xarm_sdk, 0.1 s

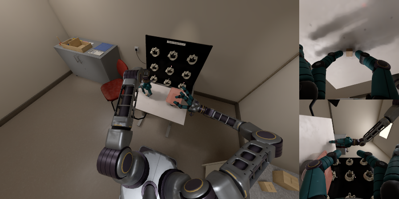R 738 -6 948, 7 100 0, 0 0 100, 60, tips 0 -46 232, 37 165 206, 0 43 234, -37 165 206. L 846 398 753, -2 0 -100, -40 -91 1, 46, tips 0 39 232, 37 -164 207, 0 -36 234, -37 -164 207. Camera 48 28 1804, 55 22 -80, 37 -93 0
right.set_servo_cartesian([737.8, -5.8, 947.6, 89.9, -0.1, 175.9])
right.set_gripper_position(252)
right.move_thumb(0.0, -45.6, 231.8)
right.move_index(36.8, 164.5, 206.4)
right.move_middle(0.0, 42.6, 234.3)
right.move_ring(-36.8, 164.5, 206.4)
left.set_servo_cartesian([845.6, 398.0, 752.7, 179.5, 0.8, -23.8])
left.set_gripper_position(196)
left.move_thumb(0.0, 38.6, 231.6)
left.move_index(36.8, -163.8, 206.7)
left.move_middle(0.0, -36.1, 234.4)
left.move_ring(-36.8, -163.9, 206.7)

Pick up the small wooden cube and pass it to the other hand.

right.set_servo_cartesian([737.8, -5.9, 947.5, 89.8, -0.1, 175.9])
right.set_gripper_position(254)
right.move_thumb(0.0, -45.3, 231.8)
right.move_index(36.9, 164.4, 206.1)
right.move_middle(0.0, 42.5, 234.1)
right.move_ring(-36.9, 164.4, 206.1)
left.set_servo_cartesian([846.0, 398.2, 748.0, 179.8, 0.5, -23.9])
left.set_gripper_position(163)
left.move_thumb(0.0, 33.6, 230.6)
left.move_index(36.9, -157.8, 211.7)
left.move_middle(0.0, -29.1, 232.4)
left.move_ring(-36.9, -157.9, 211.7)
